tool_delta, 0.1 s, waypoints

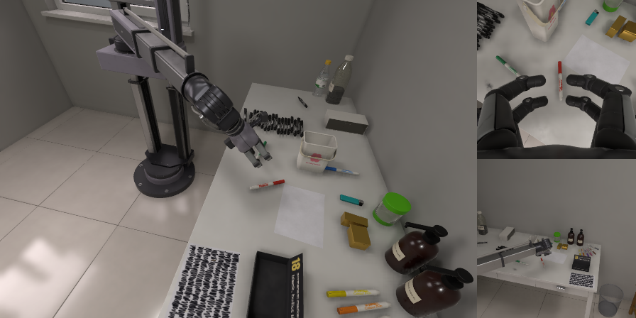R 106 453 520, 59 78 19, 31 0 -95, 28, tips 18 -22 131, 18 22 131, -18 22 131, -18 -22 130. Camera 606, 5 67 74, 100 -7 0

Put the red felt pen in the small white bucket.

R458500554500502500499t500500500i500500500m500500500r500500500
